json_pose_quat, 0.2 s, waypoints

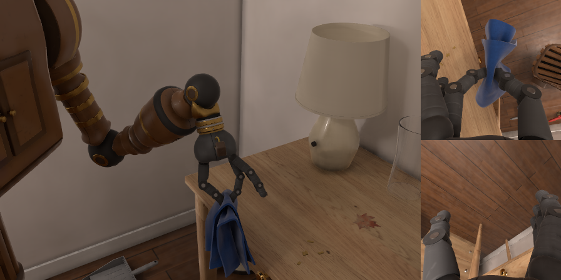R 579 -237 18, 0 0 -100, 0 100 0, 126, tips 0 -75 145, 23 74 147, 0 74 147, -23 74 147. L 483 207 171, 30 -32 -90, -90 -40 -16, 3, tips 0 11 144, 23 -77 145, 0 -10 146, -23 -78 145. Camera 651 -502 722, -24 84 -49, 96 27 -1
{"right": {"position": [0.579, -0.237, 0.018], "rotation": [0.000, 0.000, -1.000, 0.000], "gripper": 0.126, "thumb": [0.000, -0.075, 0.145], "index": [0.023, 0.074, 0.147], "middle": [0.000, 0.074, 0.147], "ring": [-0.023, 0.074, 0.147]}, "left": {"position": [0.483, 0.207, 0.171], "rotation": [0.048, 0.809, -0.544, 0.219], "gripper": 0.003, "thumb": [0.000, 0.011, 0.144], "index": [0.023, -0.077, 0.145], "middle": [0.000, -0.010, 0.146], "ring": [-0.023, -0.078, 0.145]}}

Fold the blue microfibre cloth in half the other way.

{"left": {"position": [0.484, 0.207, 0.156], "rotation": [0.046, 0.810, -0.545, 0.210], "gripper": 0.000, "thumb": [0.000, -0.004, 0.137], "middle": [0.000, 0.013, 0.134]}}
